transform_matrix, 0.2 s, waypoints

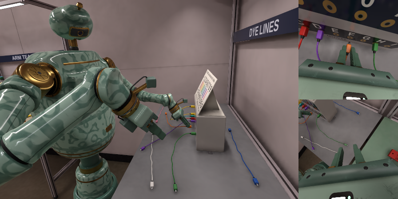R 440 -232 305, 44 44 -78, 71 -70 1, 30. L 523 315 70, 61 0 -79, -1 -100 0, 13. Base. Camera 531 -639 528, -24 93 -28, 97 23 -8
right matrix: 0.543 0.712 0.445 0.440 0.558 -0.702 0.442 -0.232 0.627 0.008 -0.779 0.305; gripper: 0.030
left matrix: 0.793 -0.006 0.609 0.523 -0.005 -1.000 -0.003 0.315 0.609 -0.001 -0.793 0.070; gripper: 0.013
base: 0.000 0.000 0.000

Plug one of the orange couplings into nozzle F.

right matrix: 0.543 0.712 0.445 0.440 0.558 -0.702 0.443 -0.232 0.628 0.008 -0.778 0.305
left matrix: 0.793 -0.005 0.609 0.524 -0.005 -1.000 -0.001 0.316 0.609 -0.002 -0.793 0.069; gripper: 0.000
